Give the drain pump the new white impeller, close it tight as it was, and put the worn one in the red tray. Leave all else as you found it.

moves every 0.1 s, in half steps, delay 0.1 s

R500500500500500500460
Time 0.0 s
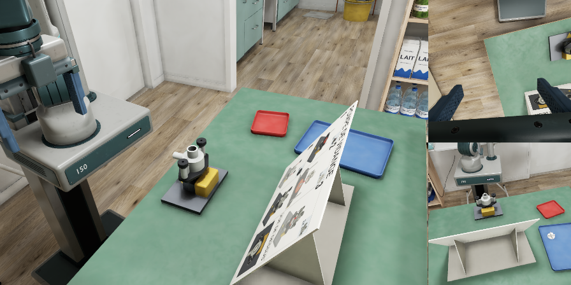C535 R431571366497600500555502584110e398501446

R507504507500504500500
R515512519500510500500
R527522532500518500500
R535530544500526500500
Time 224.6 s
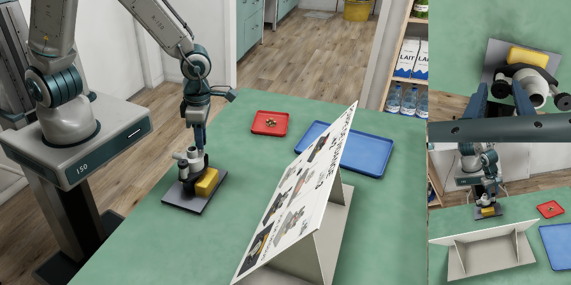C535 R485637444502600501489501401035e428511439

R500500500500478500500
hold
R500500500
hold
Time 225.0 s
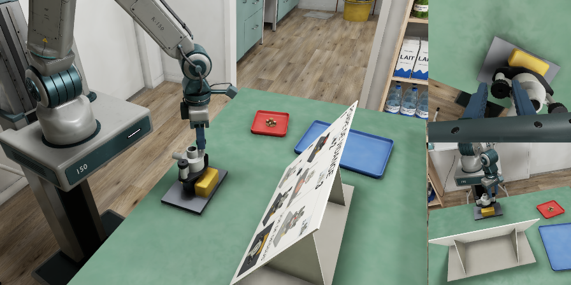C535 R485637444502600501509501400035e428512435

hold
hold
R500500500501500499465
hold
hold
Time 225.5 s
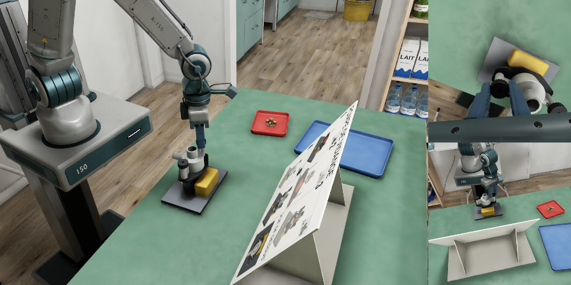C535 R485637444502600502509502400025e427511435

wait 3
R499500501500520500500e500504486
R500500503500542500500
R500500503501564501500
R500500503501580501500
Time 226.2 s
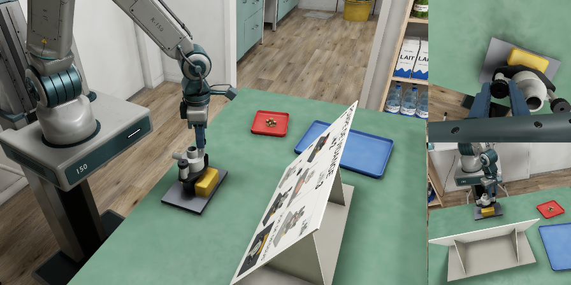C535 R485637444503600501495501400025e427512434

R500500503500594500500
R500502503500604500500
R500502503500608500500
R500502503500610500500
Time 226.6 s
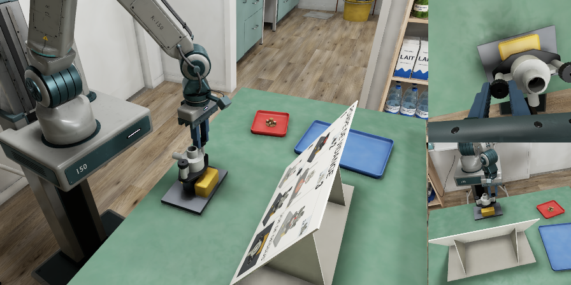C535 R486637443503600500437502423025e428510439

R499502501500610500500
R499502501500610500500
R499502501500610500500
R500502500500610500500
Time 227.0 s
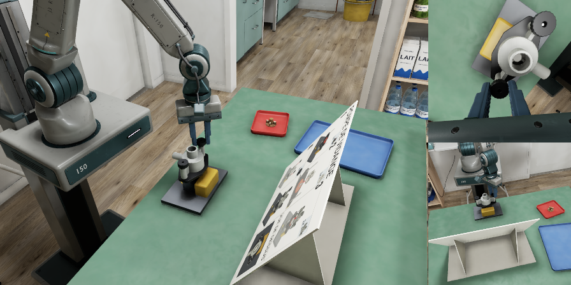C535 R486637443502600498401502489025e429510445

R500502500500610500500
R500502500500610500500
R500502500500610500500
R500502500500610500500
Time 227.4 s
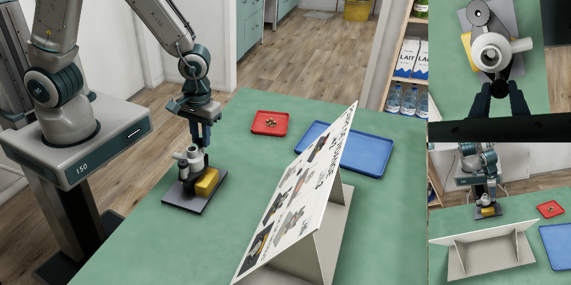C535 R485637442500600497422502562025e430509450

R500502500500610500500
R500502500500610500500
R501502501500610500500
R500502503500608500500
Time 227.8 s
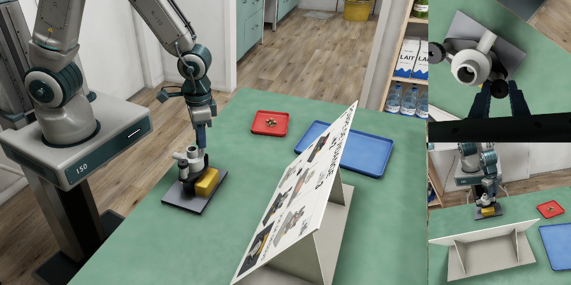C535 R485637442498600498488502599025e431509455

R501500501500608500500
R501500501500610500500
R501500501500610500500
R501502501500608500500
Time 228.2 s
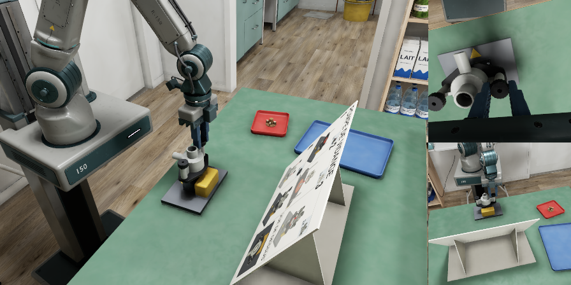C535 R484637443497600500561502579025e433509460

R501502501500608500500
R501502501500610500500e506504536
R501502501500610500500
R501502501500608500500
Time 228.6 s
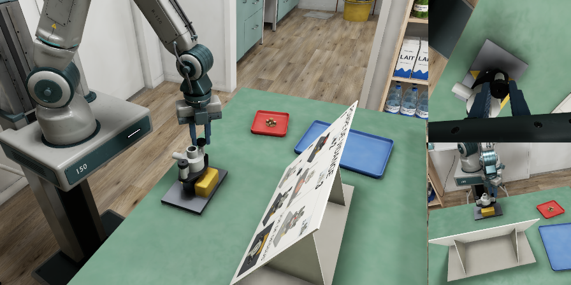C535 R484637443498600502599502513025e434510465

R501502501500608500500
R501500501500606500500
R501502501500596500500
R501502501500582500500
